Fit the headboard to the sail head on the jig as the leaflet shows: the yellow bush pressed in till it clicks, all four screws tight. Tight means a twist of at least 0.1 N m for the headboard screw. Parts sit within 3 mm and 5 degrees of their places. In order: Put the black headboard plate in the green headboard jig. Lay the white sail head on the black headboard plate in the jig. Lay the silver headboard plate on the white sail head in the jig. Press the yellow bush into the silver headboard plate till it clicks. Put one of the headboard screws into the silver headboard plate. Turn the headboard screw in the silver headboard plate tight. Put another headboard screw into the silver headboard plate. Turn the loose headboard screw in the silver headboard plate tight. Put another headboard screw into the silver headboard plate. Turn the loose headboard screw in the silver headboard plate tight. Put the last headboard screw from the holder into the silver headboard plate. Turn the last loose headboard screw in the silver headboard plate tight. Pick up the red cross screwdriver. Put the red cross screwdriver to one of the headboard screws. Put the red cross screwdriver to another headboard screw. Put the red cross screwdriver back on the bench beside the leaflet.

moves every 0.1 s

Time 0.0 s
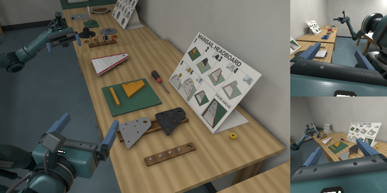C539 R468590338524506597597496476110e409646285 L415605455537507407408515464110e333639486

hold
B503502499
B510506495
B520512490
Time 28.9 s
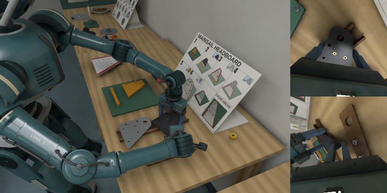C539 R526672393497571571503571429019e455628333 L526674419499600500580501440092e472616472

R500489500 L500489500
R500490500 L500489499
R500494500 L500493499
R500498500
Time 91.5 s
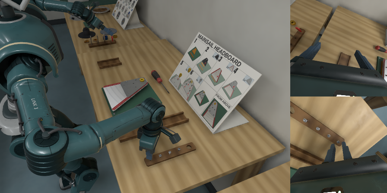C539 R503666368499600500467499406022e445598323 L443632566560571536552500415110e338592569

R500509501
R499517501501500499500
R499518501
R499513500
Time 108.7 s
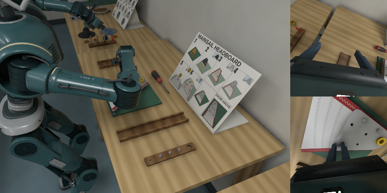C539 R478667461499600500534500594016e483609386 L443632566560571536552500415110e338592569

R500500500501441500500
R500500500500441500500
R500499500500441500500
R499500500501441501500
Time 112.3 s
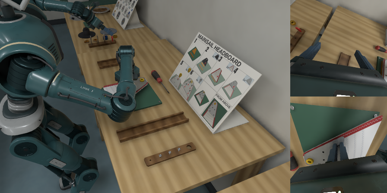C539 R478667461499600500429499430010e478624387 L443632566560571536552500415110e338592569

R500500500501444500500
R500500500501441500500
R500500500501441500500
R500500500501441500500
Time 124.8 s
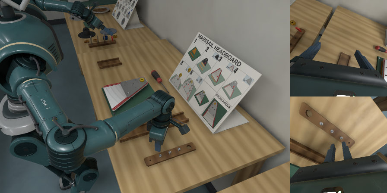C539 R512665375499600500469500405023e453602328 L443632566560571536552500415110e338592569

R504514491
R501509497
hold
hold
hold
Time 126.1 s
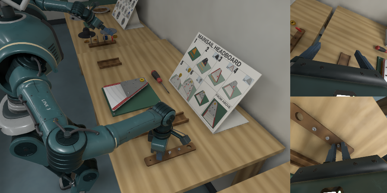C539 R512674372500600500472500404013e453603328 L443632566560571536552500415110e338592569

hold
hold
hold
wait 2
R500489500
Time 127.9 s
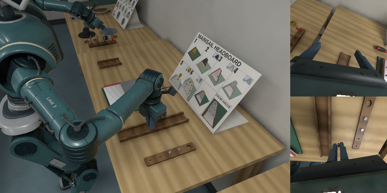C539 R503656395500600499568499427010e459603334 L443632566560571536552500415110e338592569

R489500530501461500500
R489500529500461500500
R489500529500461500500
R489500530501461500500
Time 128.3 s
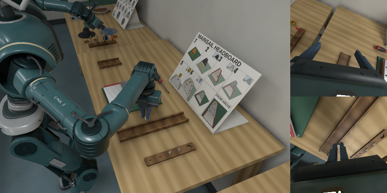C539 R498656409500600500598500479010e465607340 L443632566560571536552500415110e338592569

R488500530500462500500
R488501529500462500500
R489501529500461501500
R489500530500461501500
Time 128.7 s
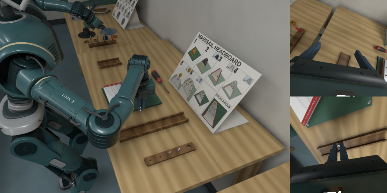C539 R493656422500600499593500537010e471610349 L443632566560571536552500415110e338592569

R488500530501461500500
R488500530501461500500
R489499530500462500500
R489500530500461500500
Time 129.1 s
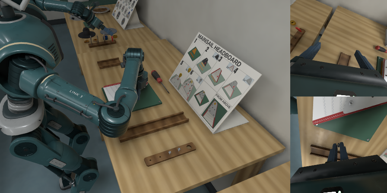C539 R488656435500600499556500583010e476611360 L443632566560571536552500415110e338592569

R489500529500461500500
R489500529501462500500
R488500530501462500500
R488500530500461500500
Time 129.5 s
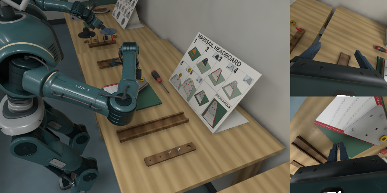C539 R483656448500600500500500600010e480612372 L443632566560571536552500415110e338592569

R489500530500461500500
R489501530500461501500
R489500530501461500500
R488500529501461500500
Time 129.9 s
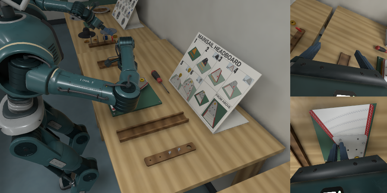C539 R478657461500600500444500583010e482611385 L443632566560571536552500415110e338592569

R488500529501462500500
R489500528500464500500
R490501526500467500500
R492503521501472500500
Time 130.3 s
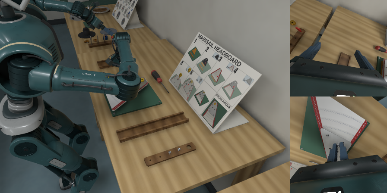C539 R473657473500600499410500543010e482610398 L443632566560571536552500415110e338592569

R494507516501478500500
R496511511500486500500
R497514506500492500500
R499510502
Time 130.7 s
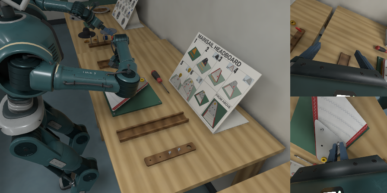C539 R471662477500600500403500525010e481611403 L443632566560571536552500415110e338592569

hold
R500500500500500500500
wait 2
R501502500
R501504501
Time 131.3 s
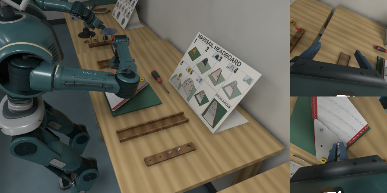C539 R471663477500600500403500525010e481611403 L443632566560571536552500415110e338592569

R501505501
R500505500
R500506500
R500506500
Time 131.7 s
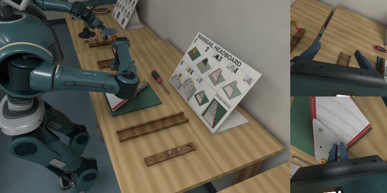C539 R472665477500600500403500525010e481612403 L443632566560571536552500415110e338592569

R500505500
R500505500
R500505500
R500505500
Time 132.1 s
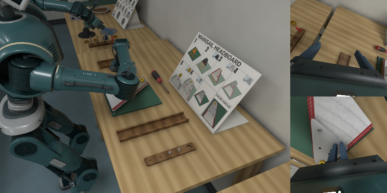C539 R472667478500600500403500525010e481613403 L443632566560571536552500415110e338592569

R500500500
hold
hold
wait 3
R500500500500517500500
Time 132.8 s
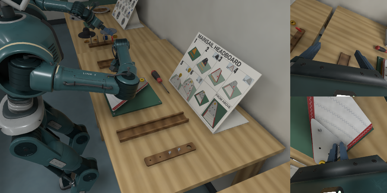C539 R472667478500600500403500525010e481613403 L443632566560571536552500415110e338592569

R500500500500536500500
R500500500499548500500
R500500500499554500500
R500500500500557500500
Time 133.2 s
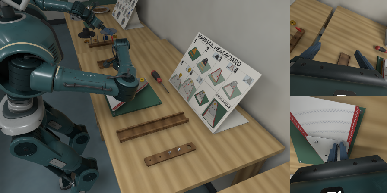C539 R472667477500600499440501580010e480616403 L443632566560571536552500415110e338592569

R500500500500558500500e496512499
R500500500499559500500
R500500500499559500500
R500500500500558500500e494514501
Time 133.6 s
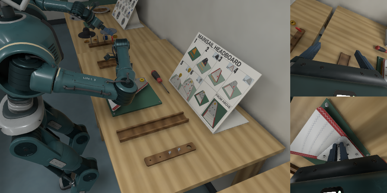C539 R471667477500600499524501597010e478620403 L443632566560571536552500415110e338592569

R500500500500558500500
R500500500500558500500e499502500
R500500500499559500500
R500500500499559500500e501498500
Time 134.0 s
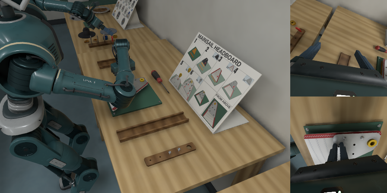C539 R471667477500600500591500542010e477624403 L443632566560571536552500415110e338592569

R500500500499558500500
R500500500499558500500e498504500
R500500500499559500500e500499500
R500500500499559499500
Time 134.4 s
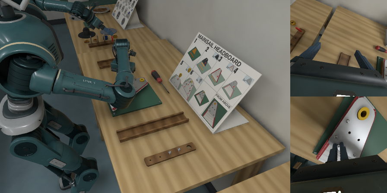C539 R471667477499600500590500456010e477624403 L443632566560571536552500415110e338592569

R500500500499558499500e501498500
R500500500500558500500
R500500500500559500500e501499499
R500500500499559500500e501498500
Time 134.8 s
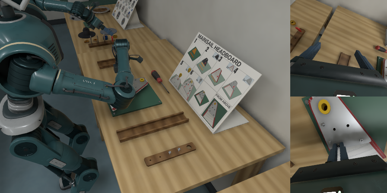C539 R471667477500600500523500403010e477624403 L443632566560571536552500415110e338592569

R500500500499559500500e500500501
R500500500499558500500e500500500
R500500500499557500500
R500500500499551500500
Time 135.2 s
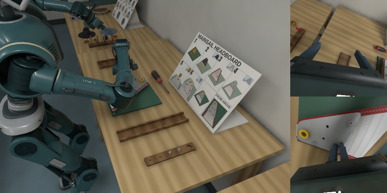C539 R471667478500600500439500421010e476625403 L443632566560571536552500415110e338592569

R500500499499540500515
R500500499500507500506
R500500499500474500500
R500500500500454500500
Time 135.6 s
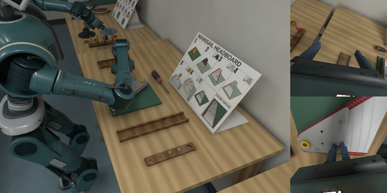C539 R471667477500600500429500430016e476625403 L443632566560571536552500415110e338592569

R500500501500445500500
R500500500501442501500
R500500500501441501500
R500500500500441500500
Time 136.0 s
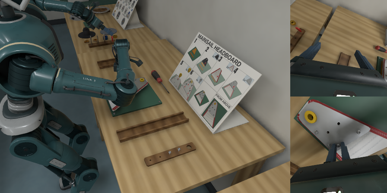C539 R471667477500600500507500400016e478620403 L443632566560571536552500415110e338592569

R500500500500441500500
R500500500501441500500
R500500500501441500500
R499500500501441500500
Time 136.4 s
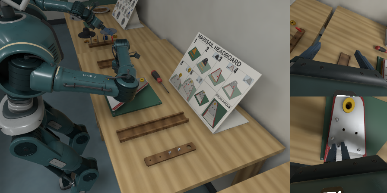C539 R471667477500600499583500444016e480615403 L443632566560571536552500415110e338592569

R500499500501441500500
R500500500500441501500
R500500500500441500500
R500500500501441500500
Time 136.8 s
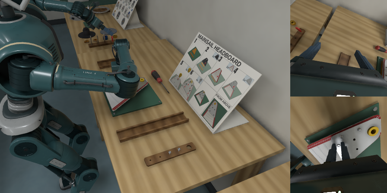C539 R471667477500600499596500530016e481611403 L443632566560571536552500415110e338592569

R500499500501441501500
R500499500500441501500
R500500500500441500500
R500500500501441500500
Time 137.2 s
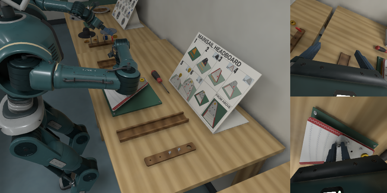C539 R472667477500600499536501593016e482608403 L443632566560571536552500415110e338592569

R500500500501441500500
R500500500501441500500
R500500500500441500500
R500500500500441500500
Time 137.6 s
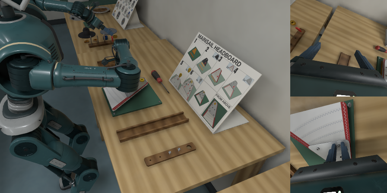C539 R472667477500600499450501587016e483605403 L443632566560571536552500415110e338592569

R500500501501442501500
R500500500501449501500
R500500499500461500484
R500500500500493500500
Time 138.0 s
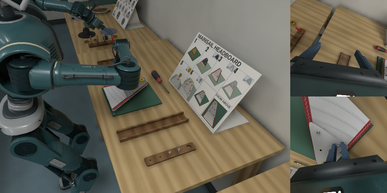C539 R472667477500600500404500529011e483603403 L443632566560571536552500415110e338592569

R499500501500526500500
R500500500499546500500
R500500500499555500500
R500500500499559499500
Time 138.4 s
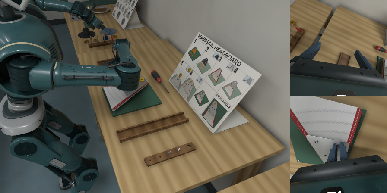C539 R471667477499600499437500577010e483605403 L443632566560571536552500415110e338592569

R500500500499559499500
R500500500500559500500
R500500500500559500500
R500500500499559500500
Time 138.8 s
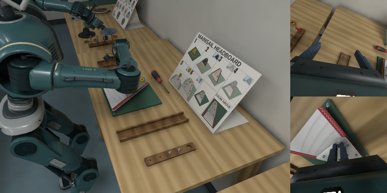C539 R471667478500600500521500598010e482607403 L443632566560571536552500415110e338592569

R500500500499559500500
R500500499499559500500
R500500499499559500500
R500500499499559500500
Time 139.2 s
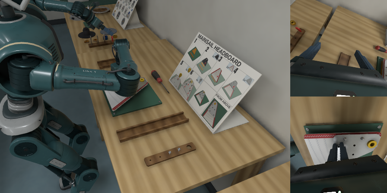C539 R471667478500600500590500544010e482610403 L443632566560571536552500415110e338592569

R500500499499559500500
R500500499499559500500
R500500499499559500500
R500500499499559500500e496513500
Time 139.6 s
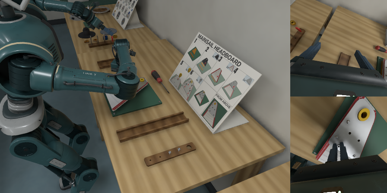C539 R472667478500600500591500458010e481613403 L443632566560571536552500415110e338592569

R499500499499559500500
R499500499499559500500
R499500499499559500500
R499500499499559500500
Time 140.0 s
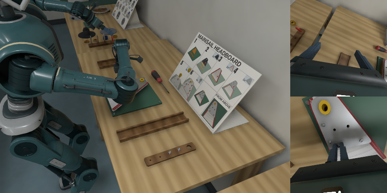C539 R472667478500600500523500403010e479619403 L443632566560571536552500415110e338592569

R499500500499559501500
R499500500499559501500
R499500500499558500500
R500500500499551500500
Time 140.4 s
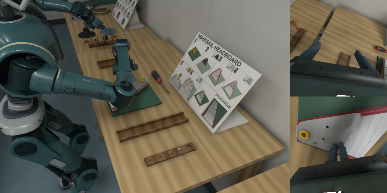C539 R472667477500600499439499421010e477623403 L443632566560571536552500415110e338592569

R500500500500542500500
R500500500500524500500
R500500500500508500500
hold
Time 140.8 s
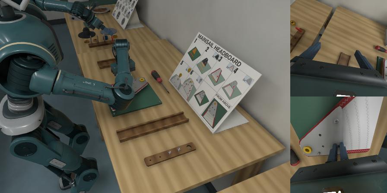C539 R471667477500600500413500451010e476626403 L443632566560571536552500415110e338592569

hold
R500500500500482500515
R500500500500464500506
R500500500501452500500
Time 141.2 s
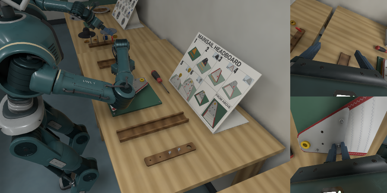C539 R471667477500600499429499430016e477624403 L443632566560571536552500415110e338592569

R500499501501445500500
R500499500500442500500
R500500500500441500500
R500500500501441501500
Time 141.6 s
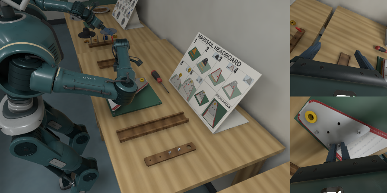C539 R471667478500600499507499400016e479619403 L443632566560571536552500415110e338592569

R500500500501441500500
R500500500501441500500
R500500500500441500500
R500500500501441500500
